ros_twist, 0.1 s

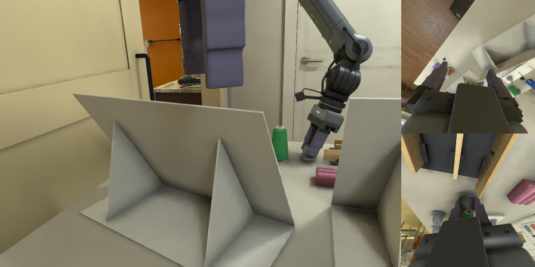R -67 -452 34, 37 -6 -93, 16 99 0, 31. L 319 -26 330, 0 0 -100, 0 -100 0, 94. Base. Camera 382 242 355, -18 -93 -31, -98 21 -6

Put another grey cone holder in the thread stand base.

right_twist: {linear: {x: 0.013, y: -0.001, z: 0.187}, angular: {x: 0.00, y: 0.01, z: 0.04}}
right_gripper: {position: 0.000}
left_twist: {linear: {x: 0.000, y: 0.000, z: 0.000}, angular: {x: 0.00, y: 0.00, z: 0.00}}
left_gripper: {position: 0.094}
cmd_vel: {linear: {x: 0.000, y: 0.000}, angular: {z: 0.00}}
